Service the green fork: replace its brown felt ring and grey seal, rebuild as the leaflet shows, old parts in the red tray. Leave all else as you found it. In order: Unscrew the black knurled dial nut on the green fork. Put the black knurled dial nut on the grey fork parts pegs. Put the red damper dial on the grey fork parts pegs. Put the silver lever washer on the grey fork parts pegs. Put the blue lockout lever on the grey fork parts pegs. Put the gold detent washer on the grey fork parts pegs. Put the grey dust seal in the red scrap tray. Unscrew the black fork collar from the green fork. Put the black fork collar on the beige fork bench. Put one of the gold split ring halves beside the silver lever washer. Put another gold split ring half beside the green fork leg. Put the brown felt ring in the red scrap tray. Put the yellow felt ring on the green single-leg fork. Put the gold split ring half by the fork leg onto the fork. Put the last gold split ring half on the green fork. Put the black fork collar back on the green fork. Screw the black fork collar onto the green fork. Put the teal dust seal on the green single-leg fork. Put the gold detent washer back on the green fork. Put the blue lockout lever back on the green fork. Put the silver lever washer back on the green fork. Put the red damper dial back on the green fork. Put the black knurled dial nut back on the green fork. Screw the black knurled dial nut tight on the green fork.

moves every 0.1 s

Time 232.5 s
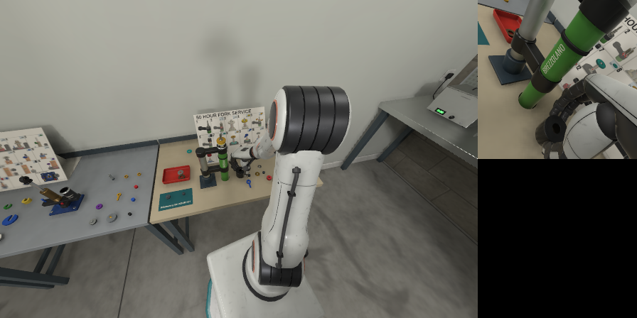C548 R501679396500600500430500571045t521531677i534598678m509598677r486559580l469559572e525537307 E477548

R500457499
R501448499
R501445499
R500445499
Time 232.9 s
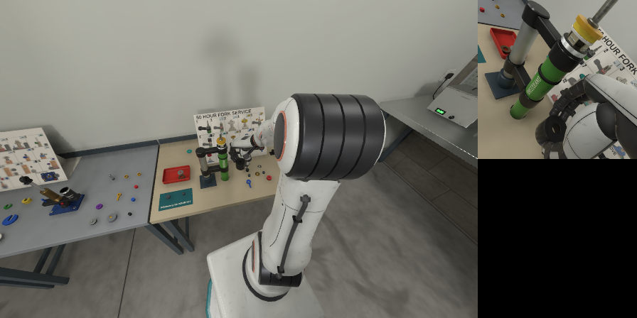C548 R501658395500600501430500571045t521531677i534597678m509598677r486560579l469559572e524533292 E477548

R500445500
R500445499
R500445499
R500448500499495500500
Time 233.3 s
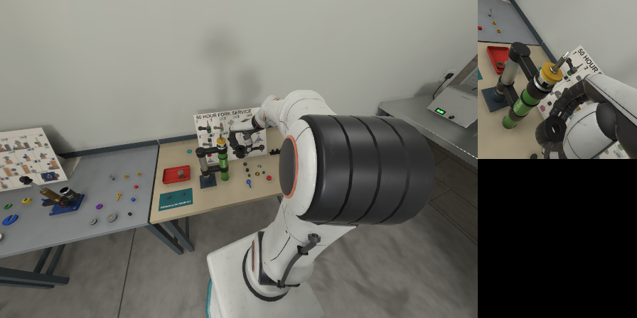C548 R501634395500600501430500571045t521531677i534598678m509598677r486560579l469559572e523532279 E477548

R501453500499489500500
R501460500499484500500
R501465500498482500500
R500470500498482500500
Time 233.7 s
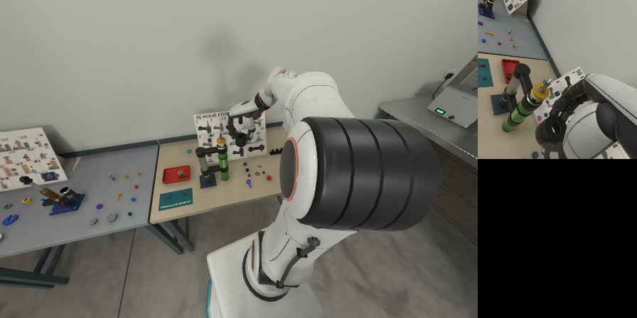C548 R501616395501600501416500554045t521531677i534598678m509598677r486560579l469559572e523532280 E477548

R500472500499482500500
R500473500499481500500
R500473500498481500500
R499474500498482500500
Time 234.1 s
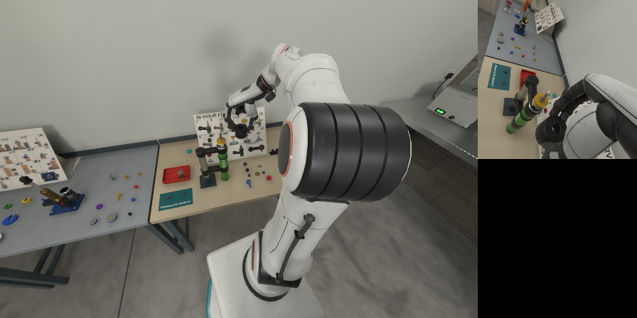C548 R501604395501600501404500529045t521531677i534598678m509598677r486560579l469559572e524533287 E477548

R497475500499482500500
R494476499499481501500
R491477498498481501500
R486480497498482500500
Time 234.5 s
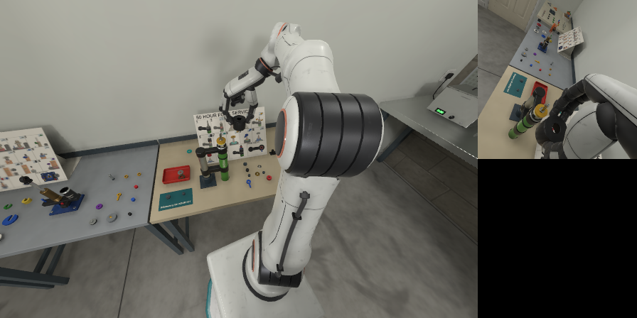C548 R498593395500600501400500502045t521531677i534597678m509598677r486560579l469559572e525534296 E477548

R480483496499481500500
R475490495499481500500
R472496495499482500500
R469502494499481500500
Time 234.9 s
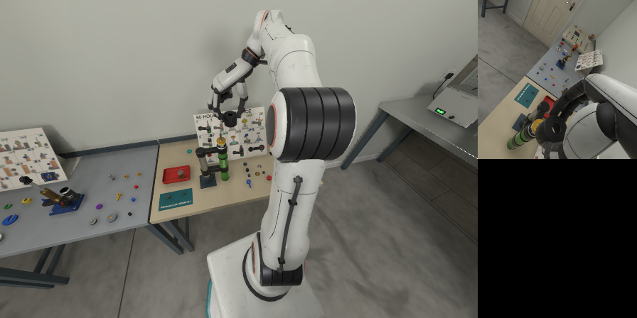C548 R488588393500600501403501474045t521531677i534597678m509598677r486560579l469559572e522536304 E477548

R469508494499482500500
R477514495499487500500
R489517497499492501500
R497512499
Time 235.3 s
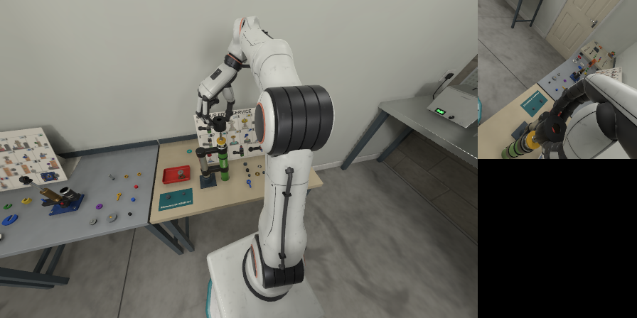C548 R479594391501600500411501454045t521531677i534598678m509598677r486560579l469559572e519538309 E477548

R500504499
hold
hold
hold
hold
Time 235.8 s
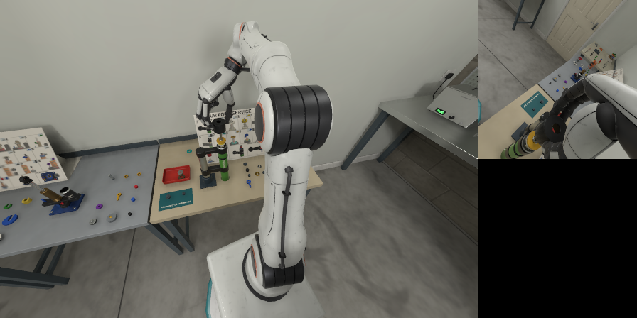C548 R478595391500600500411500454045t521531677i534598678m509598677r486560579l469559572e519538309 E477548

R501499499
R502499499
hold
hold
hold
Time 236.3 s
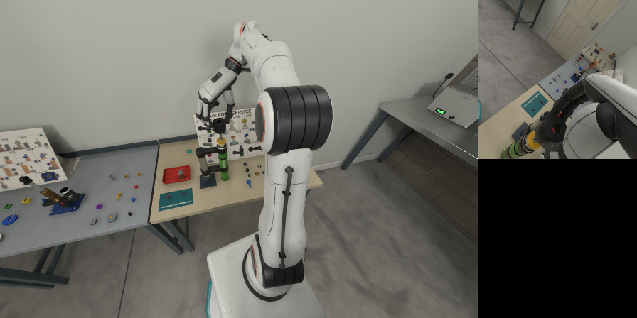C548 R479595391500600500411500454045t521531677i534598678m509598677r486560579l469559572e519538309 E477548

R501505499
R502512499
R502518499
R501520499
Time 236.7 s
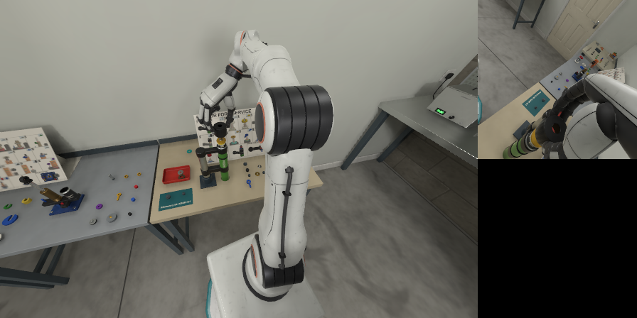C548 R479602391500600500411500454045t521531677i534598678m509598677r486560579l469559572e519538309 E477548

R500519499500499500500
R501517499
R501512499
R501508499
